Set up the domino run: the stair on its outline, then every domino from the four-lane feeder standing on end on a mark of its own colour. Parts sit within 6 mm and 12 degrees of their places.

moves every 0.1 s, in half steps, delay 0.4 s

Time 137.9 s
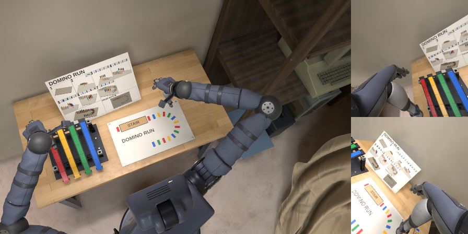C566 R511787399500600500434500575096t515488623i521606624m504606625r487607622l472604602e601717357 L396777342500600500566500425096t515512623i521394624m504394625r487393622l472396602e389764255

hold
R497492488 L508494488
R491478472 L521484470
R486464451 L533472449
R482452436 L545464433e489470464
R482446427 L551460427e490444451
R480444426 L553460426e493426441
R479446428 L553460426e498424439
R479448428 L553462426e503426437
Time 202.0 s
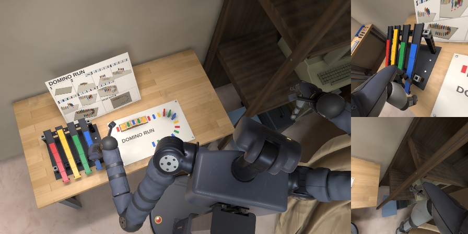C566 R628719366500600500517500598096t515488623i521606624m504606625r487607622l472604602e681667285 L438838339520598492598480498023t515479624i515427625m506457574r490460566l479461560e484788267

L425540466481470511500
L448550484486482507500
L473554500
L492546507
L499530506
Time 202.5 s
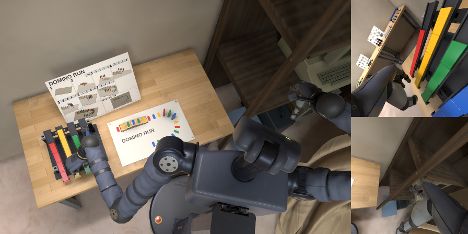C566 R627719366500600500517500598096t515488623i521606624m504606625r487607622l472604602e682667285 L413842323512596476593498538023t515479624i515427625m506457574r490460566l479461560e474788276

L500516504
hold
hold
hold
hold
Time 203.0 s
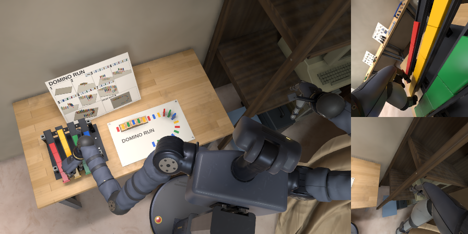C566 R627719366500600500517500598096t515488623i521606624m504606625r487607622l472604602e681667285 L409852324512596473591500541023t515479624i515427625m506457574r490460566l479461560e473791282

hold
L503500499
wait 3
Lt500496500i500504500
hold
Lt500496500i500504500
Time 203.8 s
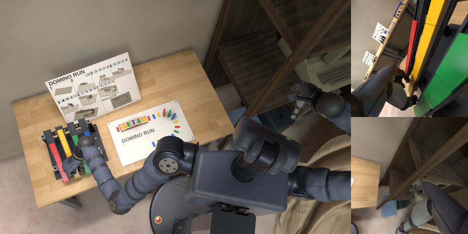C566 R627719366500600500517500598096t515488623i521606624m504606625r487607622l472604602e681667285 L410852324512596473591500540023t515479624i515427625m506457574r490460566l479461560e474791282

Lt500496500i500504500
Lt499497500
Lt499497500i499504500
Lt500497500i500504500
Lt500496500i500504500
Lt500496500i500499500
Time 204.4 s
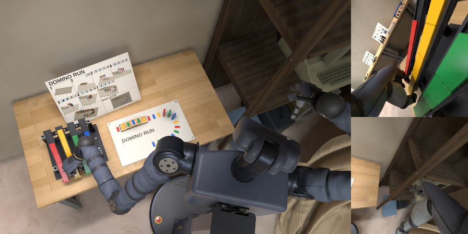C566 R627719366500600500517500598096t515488623i521606624m504606625r487607622l472604602e681667285 L410852324512596473591500540015t516474624i515432625m507457574r490460566l479461560e474791282

Lt500497499i500504499
Lt500494498i501509498m500500497r500500498l500500498
Lt501491497i502513496r500500497l501500497
L501496498t501490497i502511497m500500497r500500497
L502490496t501489497i502511497m500500497r500500497l501499497
L508480493503504499500m500500497r500500497
L516468485511512496500m500500497r500500497l500500498
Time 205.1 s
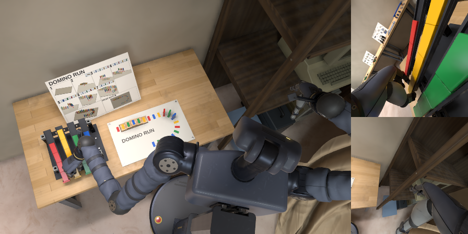C566 R627719366500600500517500598096t515488623i521606624m504606625r487607622l472604602e681667285 L410852324512596473591500540010t515471624i515435625m507456573r490460565l478461559e474791282

L531460491516520494500m500500497r500500497l500500498
L556460504521526492500e535478437
L576468526524530492500m500500497r500499497l500499498
L591482546525530490500
L597494562523530489500m500500497l500499498
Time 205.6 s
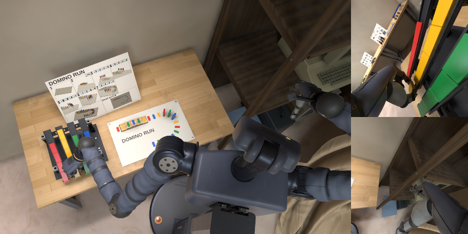C566 R627719366500600500517500598096t515488623i521606624m504606625r487607622l472604602e681667285 L412847322512597477594496535010t515471624i516436625m507456568r490460560l479460555e477789274

L595500570523530489500m500499498r499499499
L591504574525530490500e530508492
L588506575525530490500e520504496
L585506578525530490500t502489497r500498499l500499500e491492496
L583506582525530490500e473488500
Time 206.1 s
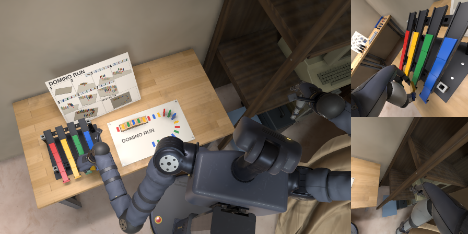C566 R628719366500600500517500598096t515488623i521606624m504606625r487607622l472604602e681667285 L435841333517598494599484505010t515471624i516436625m507456564r490459557l478459552e489788264

L580508583525530490500e481500511
L579508585525530490500e496516522
L578508588525530490500e499524530
L576508587524530492500e496524536
L575508589524530492500
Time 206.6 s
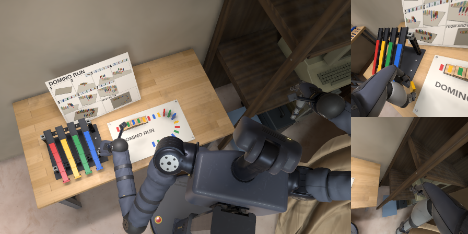C566 R628719366500600500517500598096t515488623i521606624m504606625r487607622l472604602e681667285 L459842355526596510594478473010t516470624i516436625m507455563r490457556l478458551e488788265

L572508590525530490500
L571512592525530490500
L571514592525530490500
L568518586525530490500
L563522577524528492500
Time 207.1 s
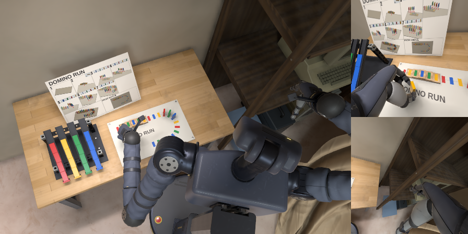C566 R628719366500600500517500598096t515488623i521606624m504606625r487607622l472604602e681667285 L481844380539589522580479443010t516470624i516436625m507455563r490457556l478458551e487795275

L554526563524528492500
L545530546525530490500
L531530528522528491500
L516524517519524493500
L505516507513516495500
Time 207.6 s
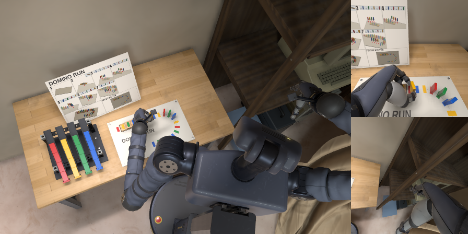C566 R628719366500600500517500598096t515488623i521606624m504606625r487607622l472604602e682667285 L501848403554579528559489420010t516470624i516436625m507455563r490457556l478458551e483800290

hold
hold
hold
hold
hold
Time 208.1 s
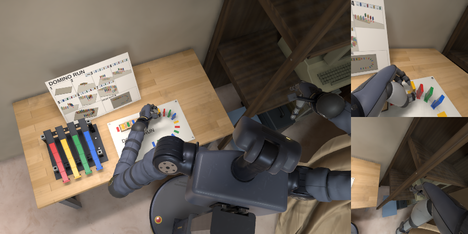C566 R627719366500600500517500598096t515488623i521606624m504606625r487607622l472604602e682667285 L507854409564571528540500408010t516470624i516436625m507455563r490457556l478458551e470795298

hold
L497502501
hold
hold
hold
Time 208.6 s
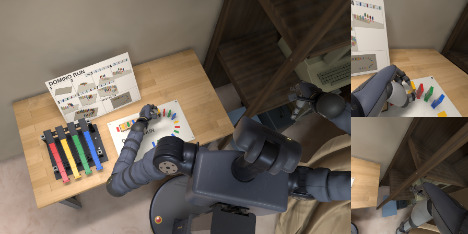C566 R627719366500600500517500598096t515488623i521606624m504606625r487607622l472604602e681667285 L507854408565571528540500408010t516470624i516436625m507455563r490457556l478458551e469794299

L504508502502502496500
L505518503504502495500
L501520503504500497500
L500516500
hold
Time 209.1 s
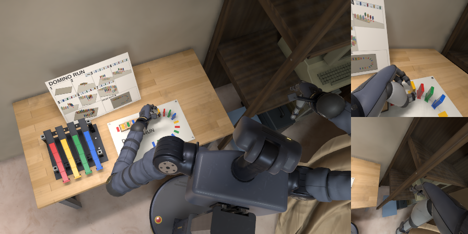C566 R628719366500600500517500598096t515488623i521606624m504606625r487607622l472604602e681667285 L507855409566570528540500408010t516470624i516436625m507455563r490457556l478458551e467793300

hold
L500504500
hold
L500502500t499489497
L500498500
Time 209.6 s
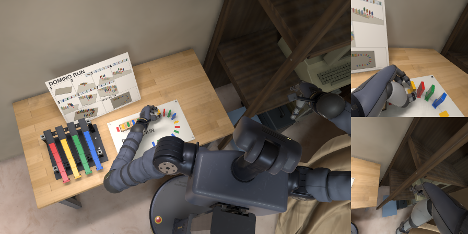C566 R628719366500600500517500598096t515488623i521606624m504606625r487607622l472604602e681667285 L508857409567569529540501408010t517471624i516436625m507455563r490457556l478458551e466793302

L502492501
L504486502497502505500
L502484501495502511500
L501490498496500509500
L499496497
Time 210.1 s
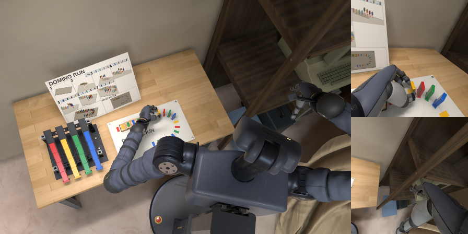C566 R627719366500600500517500598096t515488623i521606624m504606625r487607622l472604602e681667285 L508857409567569529539501408010t515471624i516436625m507455563r490457556l478458551e466793302

hold
hold
L499498502
L500496500499500502500
L500494500498496508500
